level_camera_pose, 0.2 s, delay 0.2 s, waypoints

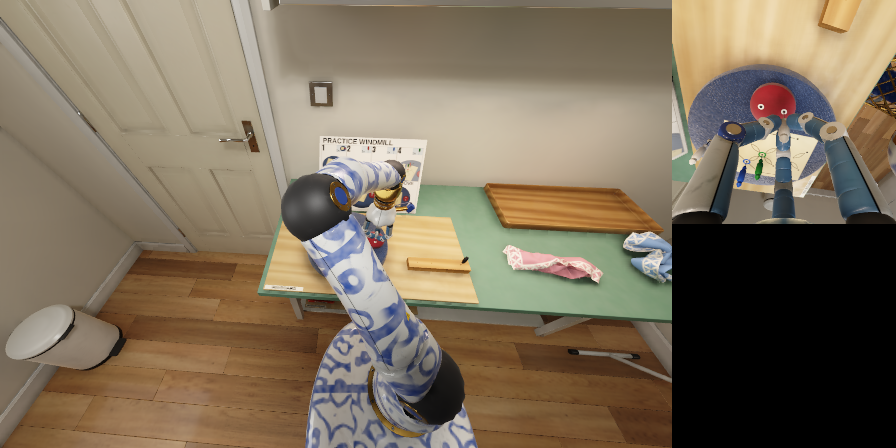R 137 616 464, 0 100 0, -34 0 -94, 8, tips 0 -12 146, 11 6 147, -11 5 146. Base. Head 0 50. Camera 1540, 0 77 64, 100 0 0
R534654366500600500466500406008t500500500i500500500m500500500 B500500500 E500500

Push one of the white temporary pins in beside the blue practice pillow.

R534655366500600500465500406000t500504498i495497497m504498498 E499500
